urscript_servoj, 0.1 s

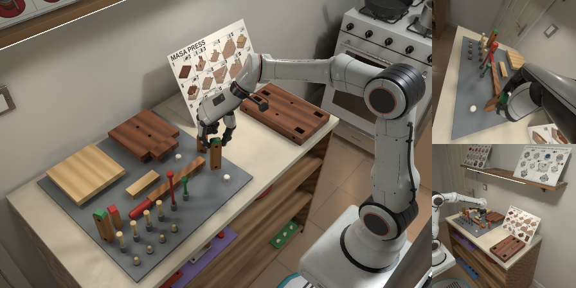R joints 2 11 104 24 62 -99, 605 110 154, 0 0 -100, 52 86 0, 15, tips 22 40 176, 22 91 178, 9 62 98, -14 57 88, -30 57 79. Torso joints 480. Base. Camera -51 762 1070, 50 -50 -71, -70 -71 1
servoj([0.0321, 0.1851, 1.8156, 0.4248, 1.0844, -1.7338])
rq_move(227)
set_thumb([0.022, 0.040, 0.176])
set_index([0.022, 0.091, 0.178])
set_middle([0.009, 0.062, 0.098])
set_ring([-0.014, 0.057, 0.088])
set_little([-0.030, 0.057, 0.079])
set_torso([0.480])
set_base([0.000, 0.000, 0.0000])

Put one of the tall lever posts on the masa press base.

servoj([0.0422, 0.1529, 1.7585, 0.3575, 1.1619, -1.6811])
rq_move(254)
set_thumb([0.024, 0.065, 0.169])
set_index([0.025, 0.068, 0.170])
set_middle([0.009, 0.062, 0.095])
set_ring([-0.014, 0.058, 0.084])
set_little([-0.029, 0.058, 0.076])
